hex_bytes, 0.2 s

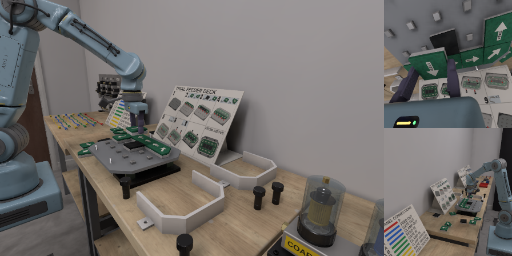R -200 175 673, 0 100 -1, -61 0 80, 54. Base. Camera 315, 1 26 97, 100 -2 0

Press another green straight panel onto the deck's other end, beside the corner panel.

7F25678907F280578B612800800800
